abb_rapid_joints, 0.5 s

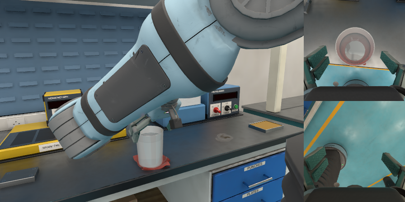R joints 68 21 46 9 -115 -16, 521 -388 161, 0 0 -100, 0 -100 0, 120. L joints 2 57 128 29 -104 73, 358 454 116, 35 43 -83, 77 -64 -1, 116. Torso joints 323. Camera -171 233 339, 90 37 -21, 37 -93 -4
T_ROB_R: MoveAbsJ [68.1,21.5,45.9,8.7,-115.1,-16.4], vmax, fine, tool0;
T_ROB_R: g_MoveTo 119.9;
T_ROB_L: MoveAbsJ [1.8,57.1,127.8,28.8,-104.1,72.8], vmax, fine, tool0;
T_ROB_L: g_MoveTo 115.7;
Set_torso [323.1];

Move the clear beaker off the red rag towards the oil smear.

T_ROB_L: MoveAbsJ [0.2,52.7,119.0,23.5,-95.6,67.4], vmax, fine, tool0;
T_ROB_L: g_MoveTo 110.3;
